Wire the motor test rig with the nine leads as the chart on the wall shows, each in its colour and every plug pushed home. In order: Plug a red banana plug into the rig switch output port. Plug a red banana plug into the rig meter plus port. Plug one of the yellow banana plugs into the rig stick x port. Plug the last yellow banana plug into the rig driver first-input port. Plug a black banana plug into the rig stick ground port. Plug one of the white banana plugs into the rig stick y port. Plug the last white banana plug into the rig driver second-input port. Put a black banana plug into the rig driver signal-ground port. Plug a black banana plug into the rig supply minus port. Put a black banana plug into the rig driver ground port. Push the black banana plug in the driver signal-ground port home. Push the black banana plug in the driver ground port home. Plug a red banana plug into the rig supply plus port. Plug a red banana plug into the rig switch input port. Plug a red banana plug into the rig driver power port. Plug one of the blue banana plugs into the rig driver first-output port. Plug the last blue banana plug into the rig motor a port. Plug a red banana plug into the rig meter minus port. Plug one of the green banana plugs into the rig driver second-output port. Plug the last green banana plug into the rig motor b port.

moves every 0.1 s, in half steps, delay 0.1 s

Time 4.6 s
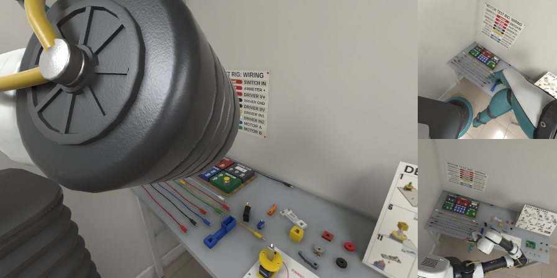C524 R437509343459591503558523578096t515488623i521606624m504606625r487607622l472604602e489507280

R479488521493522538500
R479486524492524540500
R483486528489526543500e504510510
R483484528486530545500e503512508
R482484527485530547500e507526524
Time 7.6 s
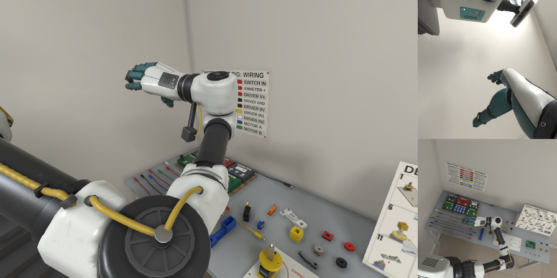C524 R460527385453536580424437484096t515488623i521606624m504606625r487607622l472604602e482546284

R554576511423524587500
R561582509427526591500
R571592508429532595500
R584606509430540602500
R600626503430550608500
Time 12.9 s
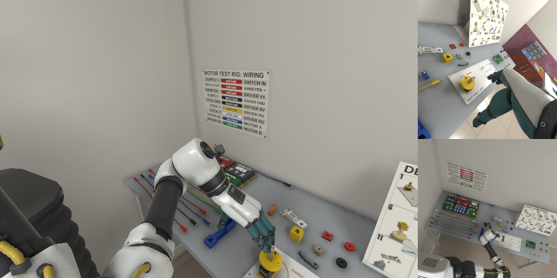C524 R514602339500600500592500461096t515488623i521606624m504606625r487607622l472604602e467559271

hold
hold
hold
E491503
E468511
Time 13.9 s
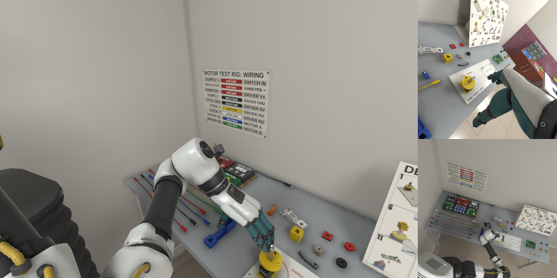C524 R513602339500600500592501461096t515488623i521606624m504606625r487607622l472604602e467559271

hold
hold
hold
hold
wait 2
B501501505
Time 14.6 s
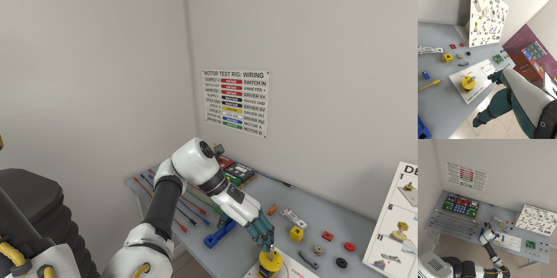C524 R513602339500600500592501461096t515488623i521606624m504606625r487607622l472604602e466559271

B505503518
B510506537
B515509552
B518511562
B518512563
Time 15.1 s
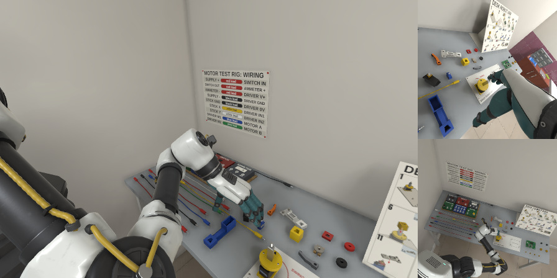C524 R510602359499600500596501472096t515488623i521606624m504606625r487607622l472604602e470560284

B516510556
B511507542
B506504523
hold
B500500501
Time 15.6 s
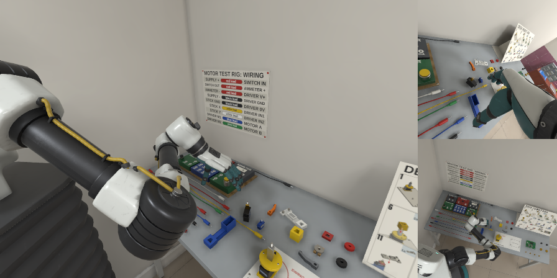C524 R502602389500600500599500486096t515488623i521606624m504606625r487607622l472604602e475559310

B500500502
B501501505
B502501507
B503501508
B503502509
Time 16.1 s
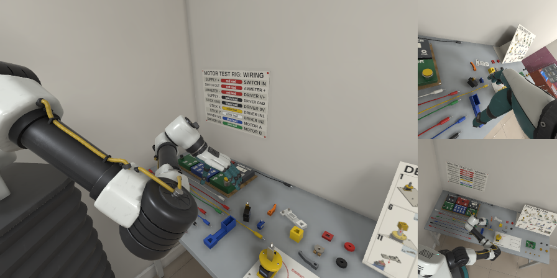C524 R501602390500600500599500488096t515488623i521606624m504606625r487607622l472604602e475559312

B503502510
B503502512
B504502514
B504502515
B505502516
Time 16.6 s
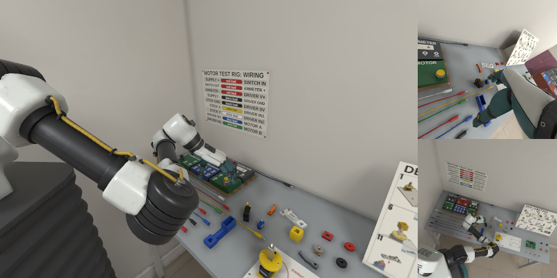C524 R498602398499600500600501492096t515488623i521606624m504606625r487607622l472604602e475559318

B505503516
B505503517
B505503518
B505503519
B505504518
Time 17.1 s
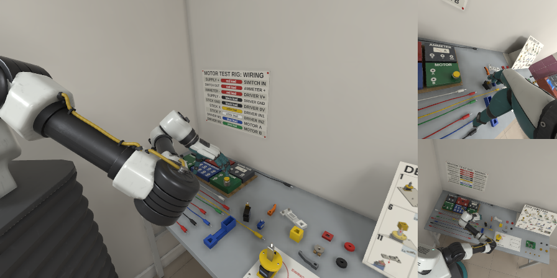C524 R493602409500600500600500499096t515488623i521606624m504606625r487607622l472604602e475559329

B505503519
B506503519
B506503519
B505503518
B505503518
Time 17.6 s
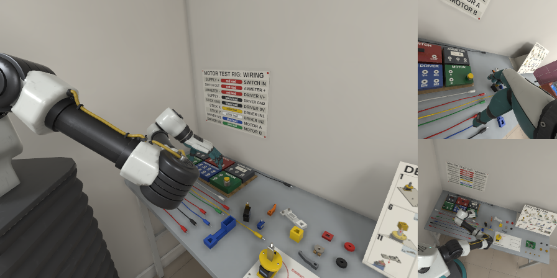C524 R487602420499600500600501505096t515488623i521606624m504606625r487607622l472604602e474559337

B505503518
B505503517
B504503516
B504503515
B504502514
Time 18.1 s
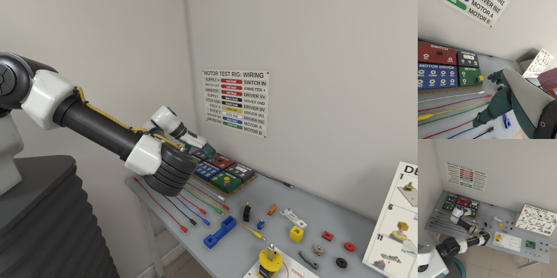C524 R481602429500600500599501511096t515488623i521606624m504606625r487607622l472604602e473559347

B504502513
B503502512
B503502510
B503501509
B502501507
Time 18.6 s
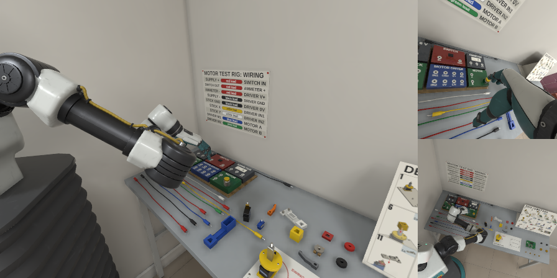C524 R476602436500600500599500515096t515488623i521606624m504606625r487607622l472604602e472559353

B501501506
B501501504
B501501503
hold
hold
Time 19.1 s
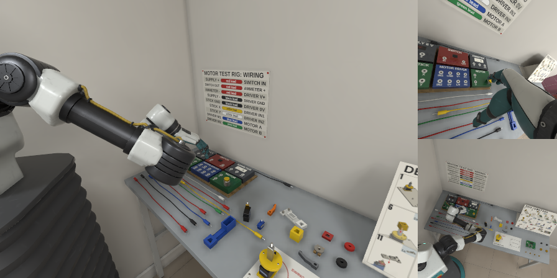C524 R474602439499600500599501517096t515488623i521606624m504606625r487607622l472604602e471559356

hold
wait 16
Rm500498500
Ri498500500m500481499r500489501l500498501
Ri496500500m500456485r500458494l502476507
Ri495500500m502445462r502437467l506446496
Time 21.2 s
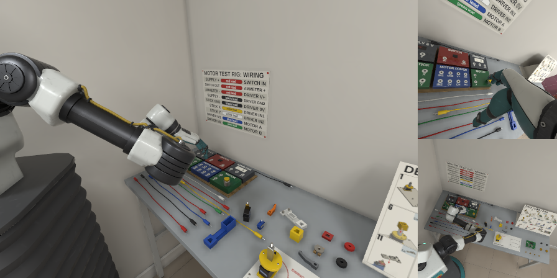C524 R474602439499600500599501517096t515488623i520606624m504594625r487599622l472602603e471559356

Rm502459456r503450448l507439468
Ri498500500m502483469r502477457l505462455
Rl501490466
Rm500499494l500501484
Rt500501500i500499500m500500496r500501495
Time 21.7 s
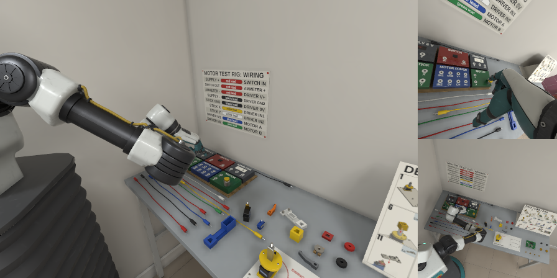C524 R474602439500600500599500517072t515488623i515605624m506544578r490539571l478539564e471559356

R503494495496500495500t500512501i500489501l501500496
R515490483491502489500t500514501i500488501
R527498470485496484500t500515501i500485501
R535514461478488482500t500513500i500486500
R542530456473478483500t500513500i500487500
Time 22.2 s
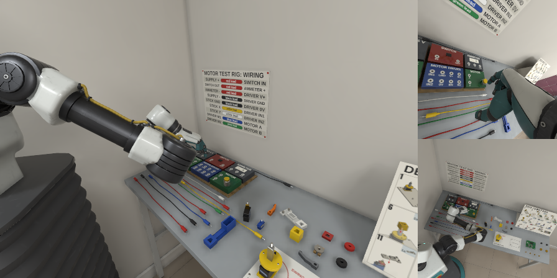C524 R478602434507600493598495518048t515504624i516589625m506544575r490540566l479539559e472558355

R542538456473476483500t500513500i500488500
R540538457473474486500t500511500i500488500
R537540457474474487500t500509500i500494500
R539540456474472487500t500507500i500495500
R540542455473470489500t500502500
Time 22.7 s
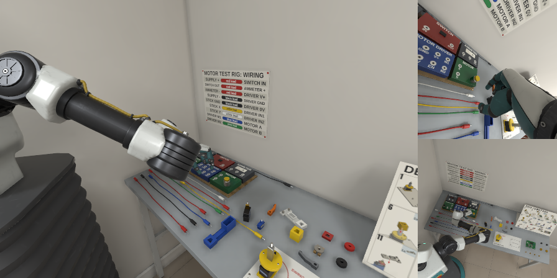C524 R489611423522594474591489540022t515521624i516573625m506544575r490540566l479539559e476552349

R540542455474470490500t500499500i499500500
R542544456475470492500t501511497i501488497m500500498r500500499l500500499
R542546456477472493500t500502500i500498500m500500499r500500499l500500501
R542550453476472496500t501513497i502487497m500500498r500500498l500500499
R535550461484478500500t499496501i499505501m500500501r500500501l500500501
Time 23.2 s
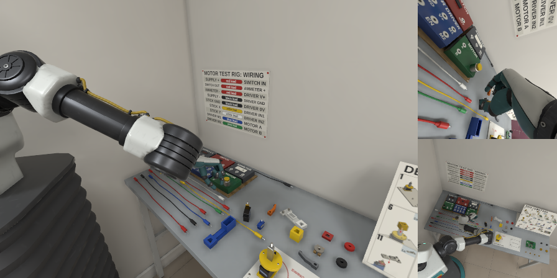C524 R501623411537585462577495563012t516528624i516566625m506544573r490540565l479539559e477547342

R526550471493488503500r500500501
R513538484499496506500
hold
hold
hold
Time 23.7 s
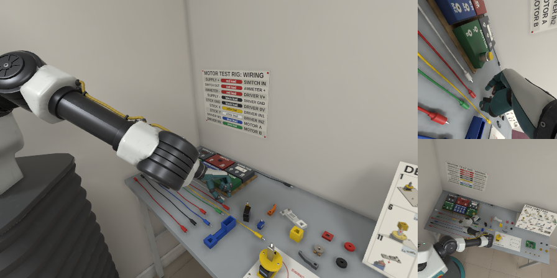C524 R506632405538584461572500569017t515525624i515569625m506544574r490540566l478539560e475549337

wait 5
R500496503
hold
hold
hold
R498512501488502489500t501505500i500496500
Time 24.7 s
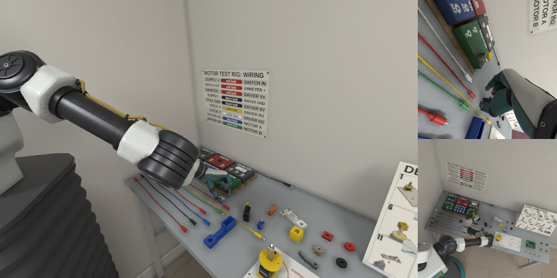C524 R506632405538584461572500569017t515524624i515569625m506544574r490540566l478539560e475549338

R497528503478502479500
R493542503471502474500t500505500
R493540503470500473500t500504500i500496500
R493536503479500481500t500503500
R494526502t500503500i500496500
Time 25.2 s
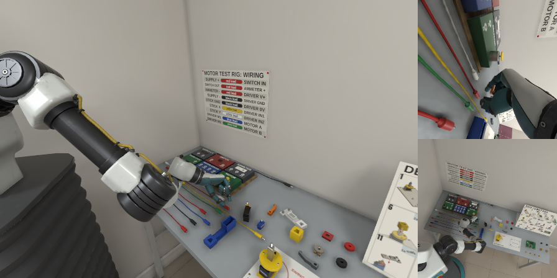C524 R506638405549570448573500568009t515530624i516565625m506544574r490540566l478539560e458571340

R498514501t500503500i500496500
R499508498t500504500i500496500
Ri500496500
Rt499504500i500496500
Rt500504500i501495500
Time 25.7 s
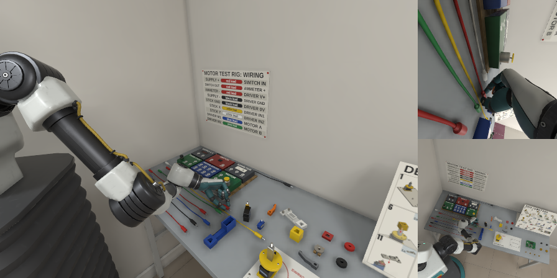C524 R506642405551566445573500568002t515535624i516560625m506544574r490540566l478539560e452576343

R498498501t500501499i500498499
Rt501505498i501494498m500500498r500500498l500500498
Rm500500497r500500497l501500497
Rt501507498i501494498m500500497
R500496503m500500497r500500497l501501497
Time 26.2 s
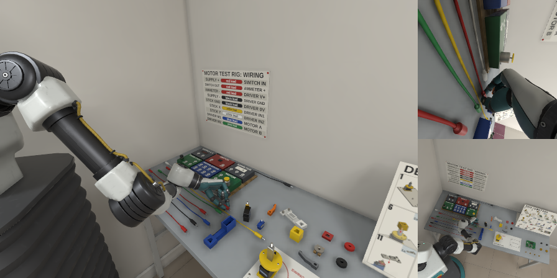C524 R506642405552566445573500569000t515536624i516558625m506544572r490540564l479539558e452576343

R503490507i501494498m500500497r500500497
R506490511m500500497l500500498
R506500511t501507498i501494498m500500497r500500497l500500498
R502508506m500500497l500500498
Rm500500497r500501498l500501498
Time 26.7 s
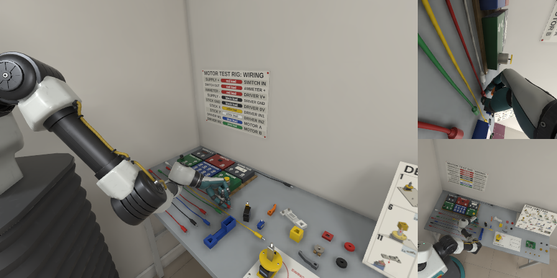C524 R507642407551566445573500568000t515536624i516557625m506544568r490540560l479540555e453576344

Rt502508498i501493498m500500497
Ri501492498r500501498l500501498
Rm500501498r500501498
Rt502507498i501494498
Rt501503499i501498499m500500501r500500501l500500501
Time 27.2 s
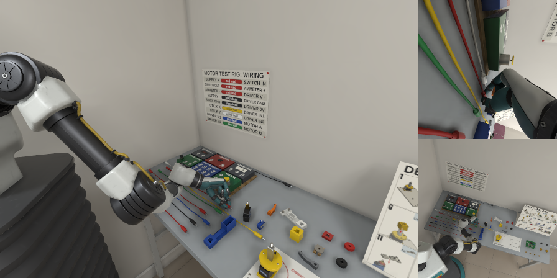C524 R507642407552566445573500569000t514536624i516557626m506545564r490541557l478541552e452576344

Rt500499500i500501500m500499501
Rt500497500i499503500
Rt500495500i499505500
Rt501489500i499512500m500500502r500500502l500500502
Ri499514500m500501504r500500504l500500503
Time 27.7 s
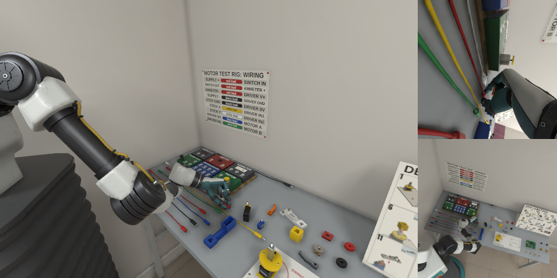C524 R507642407552566445573500569005t514532624i516560625m506544565r490541558l478541553e452576344

Rt501494500i500513500m500500505r500499503l501498505
Rm500500504r500500502
Rt501499500r500500502l500500502
Rt501504500i500499500m500499504r500500504l500500502
Rt501506500i500495500m500499501r500500501l501500500
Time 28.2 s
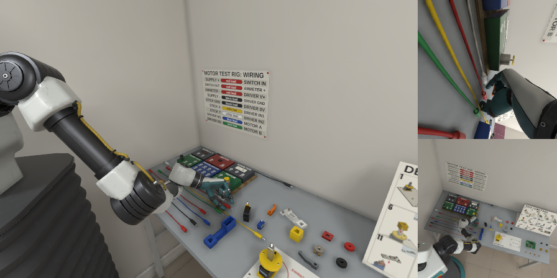C524 R507642407552566445573500569020t514525624i515574625m506544571r490541563l478540558e452576344

Rm500500499r500500499l501500498
Rm500500497r500500497
R498496501t501503499i501497499m500500497l500500498
R500480500502500499500r499501498
R500460500506500501500t500499500i500498500l500500499
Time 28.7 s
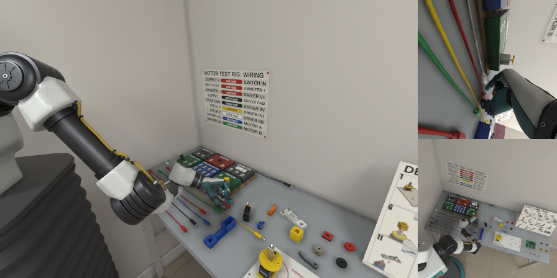C524 R507642407551566445573500568010t515531624i516569625m507544569r490540562l479540556e452576344

R502450499513500507500t500493501i499501501m500500506r500500502l500500502
R502452499521500516500r500500502l500500502
R503456497522500521500r500500502
R502456499520500522500r500500502l500500502
R500474500515500519500t500499500r500500502
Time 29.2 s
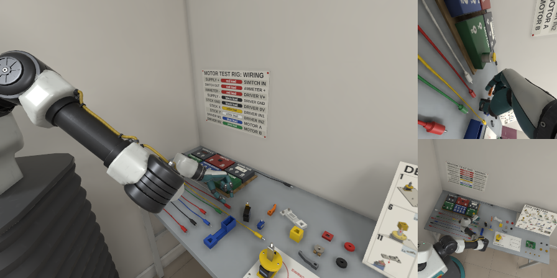C524 R508633406544578455573498569017t515525624i515570625m507543574r490541563l478540558e466563338

R498494501510500515500r500500502
R497504503
Rr500499501
hold
hold
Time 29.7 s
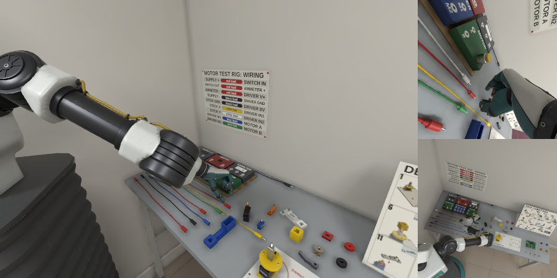C524 R507632407537584460573500569017t515524624i515570625m507544575r490540566l478540559e475549339

hold
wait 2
R498516501490500490500t500505500i500495500
R497534503478500479500
R490548503471500474500i500495500
R488544504472500471500t500504500i500495500
